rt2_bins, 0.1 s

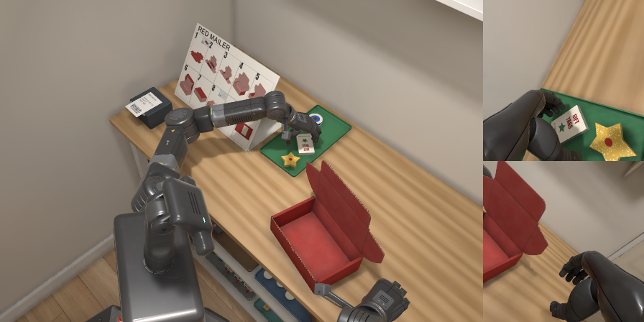R 513 -181 1031, 20 12 -97, 83 50 23, 44, tips 15 17 124, 21 77 125, 4 76 125, -12 77 121, -27 79 110. L 580 475 853, 1 11 -99, -99 13 0, 78, tips 15 0 125, 21 -93 125, 4 -93 126, -12 -94 121, -28 -95 107. Base. Camera 122 -486 2045, 15 61 -78, 97 -25 -1

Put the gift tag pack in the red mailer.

0 128 128 128 128 128 128 140 128 128 128 128 128 128 128 128 128 128 128 128 128 128 128 133 130 125 129 128 124 48 128 128 128 128 128 128 128 128 128 128 128 128 128 128 128 128 128 128
